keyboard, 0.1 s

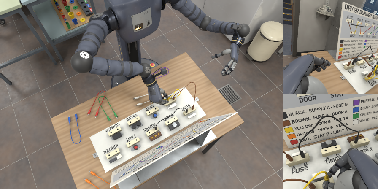R 93 1067 518, 59 80 9, -8 17 -98, 1, tips 16 34 125, 16 57 126, 7 44 68, -10 41 60, -21 40 55. L 380 991 690, -76 59 -27, -27 9 96, 96, tips 15 12 123, 21 -106 124, 4 -106 125, -13 -107 122, -28 -104 102. Camera 1131, -4 89 46, 100 4 0

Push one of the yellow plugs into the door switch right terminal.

R> x1 L> f1
